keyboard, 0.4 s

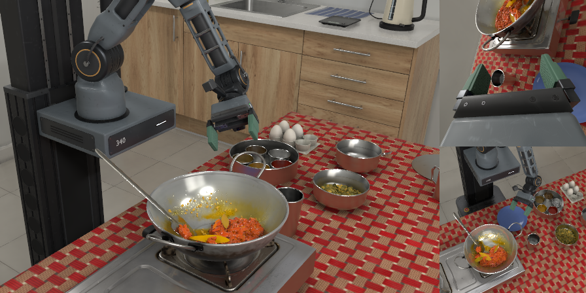R 44 511 1153, 1 46 -89, -90 38 19, 94. Camera 736, 1 42 91, 100 -3 0

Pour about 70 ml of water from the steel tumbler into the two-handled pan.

> d43 f34 w8 k6 q12 j8
